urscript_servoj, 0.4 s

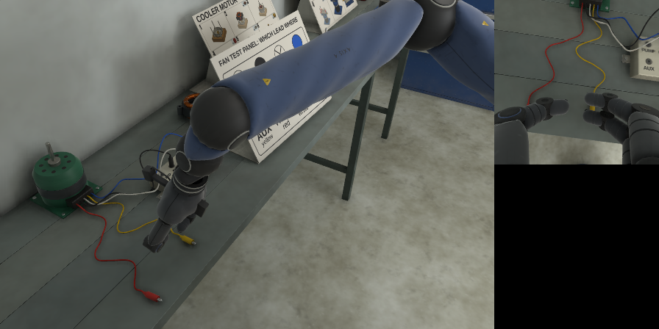R joints 118 13 -115 78 -72 8 -106, 983 -37 68, 37 -9 -92, -19 -98 1, 22, tips 0 -23 159, 15 21 160, -15 21 160. Torso joints 456. Base. Camera 654 476 725, 23 -74 -63, -96 -29 -1
servoj([2.0536, 0.2292, -2.0106, 1.3565, -1.2597, 0.1399, -1.8433])
rq_move(219)
set_thumb([0.000, -0.023, 0.159])
set_index([0.015, 0.021, 0.160])
set_middle([-0.015, 0.021, 0.160])
set_torso([0.456])
set_base([0.000, 0.000, 0.0000])

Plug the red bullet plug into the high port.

servoj([2.0293, 0.0155, -2.1474, 0.9931, -1.2991, 0.5933, -2.0271])
set_index([0.015, 0.022, 0.160])
set_middle([-0.015, 0.022, 0.160])
